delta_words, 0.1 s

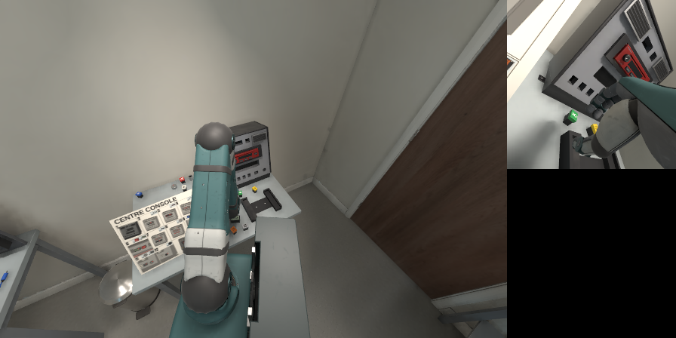R -100 775 553, 8 95 31, -5 -31 95, 44, tips 15 17 124, 21 76 125, 4 76 125. Base. Head -86 45. Camera 902, 0 70 71, 100 0 0

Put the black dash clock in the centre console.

R left 7 down 30 near 29 tipnear 12 ccw 1 tipleft 1 open 1t500500500i500501500m500500500 B500500500 E501500
